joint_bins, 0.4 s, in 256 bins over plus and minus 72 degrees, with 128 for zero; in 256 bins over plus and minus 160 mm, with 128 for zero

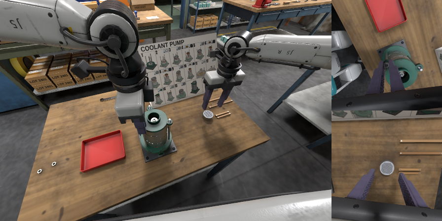R joints 99 47 -107 94 -84 80 -140, 495 -261 94, 0 0 -100, 9 -100 0, 64. L joints 116 20 -103 112 -68 79 -4, 356 37 186, 0 0 -100, 100 -1 0, 12. Torso joints 347. Base. Head -7 50. Camera 146 -9 511, 63 -8 -77, -12 -99 0

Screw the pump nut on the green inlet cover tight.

128 128 128 128 128 128 128 127 120 130 136 129 122 135 49 19 128 128 128 128 128 128
